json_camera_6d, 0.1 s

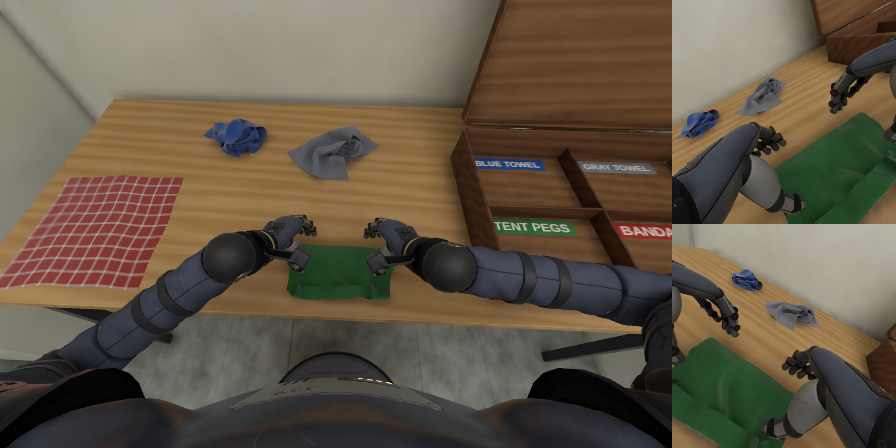R 82 63 604, -29 48 83, -11 -88 47, 76, tips 15 2 124, 21 92 125, 4 93 125, -12 93 122, -27 94 107. L -66 57 608, 29 50 81, -19 86 -47, 76, tips 15 -1 125, 21 -92 126, 4 -93 126, -12 -93 122, -27 -91 109. Base. Head 0 58. Camera 620, 0 -53 -85
{"right": {"position": [0.082, 0.063, 0.604], "rotation": [-0.952, -0.043, -0.303, -0.110, -0.876, 0.469], "gripper": 0.076, "thumb": [0.015, 0.002, 0.124], "index": [0.021, 0.092, 0.125], "middle": [0.004, 0.093, 0.125], "ring": [-0.012, 0.093, 0.122], "little": [-0.027, 0.094, 0.107]}, "left": {"position": [-0.066, 0.057, 0.608], "rotation": [0.938, 0.019, -0.346, -0.189, 0.864, -0.466], "gripper": 0.076, "thumb": [0.015, -0.001, 0.125], "index": [0.021, -0.092, 0.126], "middle": [0.004, -0.093, 0.126], "ring": [-0.012, -0.093, 0.122], "little": [-0.027, -0.091, 0.109]}, "base": [0.000, 0.000, 0.000], "head": [0.000, 1.011]}

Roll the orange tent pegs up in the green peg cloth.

{"right": {"position": [0.073, 0.057, 0.614], "rotation": [-0.947, -0.182, -0.265, 0.032, -0.874, 0.486], "gripper": 0.075, "thumb": [0.015, 0.002, 0.124], "index": [0.021, 0.092, 0.125], "middle": [0.004, 0.092, 0.125], "ring": [-0.012, 0.093, 0.122], "little": [-0.027, 0.094, 0.108]}, "left": {"position": [-0.055, 0.052, 0.617], "rotation": [0.945, -0.109, -0.307, -0.057, 0.872, -0.486], "gripper": 0.076, "thumb": [0.015, -0.001, 0.125], "index": [0.021, -0.093, 0.126], "middle": [0.004, -0.093, 0.126], "ring": [-0.013, -0.093, 0.122], "little": [-0.028, -0.094, 0.107]}, "base": [0.000, 0.000, 0.000], "head": [-0.001, 1.011]}
